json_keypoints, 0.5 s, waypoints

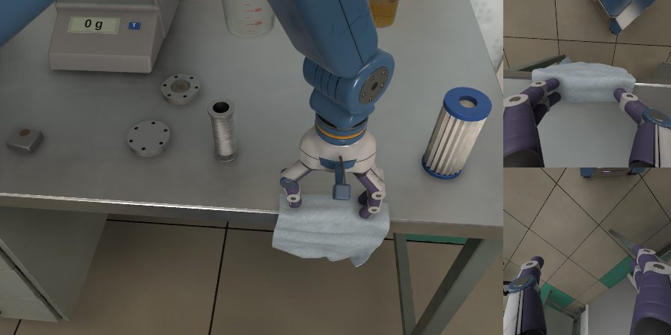R 658 -225 92, 0 0 -100, 0 100 0, 126, tips 0 -75 146, 12 74 147, -12 74 147. L 569 216 17, 1 -1 -100, -71 71 -1, 80, tips 0 49 145, 12 -48 147, -12 -48 147. Camera 252 -32 565, 38 52 -77, 78 -63 -4
{"right": {"points": [658.7, -225.2, 212.2, 658.3, -298.2, 92.2, 658.3, -152.1, 92.2], "thumb": [0.0, -74.9, 145.6], "index": [11.5, 73.6, 146.7], "middle": [-11.5, 73.6, 146.7]}, "left": {"points": [567.5, 216.4, 136.6, 533.4, 251.1, 16.0, 604.1, 180.4, 17.2], "thumb": [0.0, 48.8, 145.4], "index": [11.5, -48.5, 146.7], "middle": [-11.5, -47.9, 146.5]}}

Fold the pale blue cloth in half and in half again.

{"right": {"points": [659.4, -224.8, 211.5, 659.0, -297.8, 91.5, 659.0, -151.7, 91.5]}, "left": {"points": [576.5, 224.8, 133.5, 541.8, 259.1, 13.0, 612.8, 188.5, 14.1], "thumb": [0.0, 49.4, 145.3], "index": [11.5, -47.7, 146.4], "middle": [-11.5, -48.0, 146.6]}}
